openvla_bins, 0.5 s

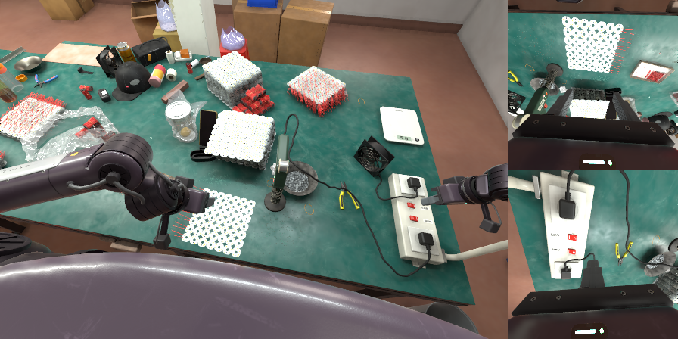R 519 96 686, -16 33 93, -98 0 -17, 0. L -152 73 593, 10 13 99, -97 -21 12, 75. Base. Head 12 58. Camera 1566, 0 -53 -85

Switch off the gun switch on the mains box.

142 122 140 111 176 156 1 128 128 128 128 128 128 175 128 128 128 128 128
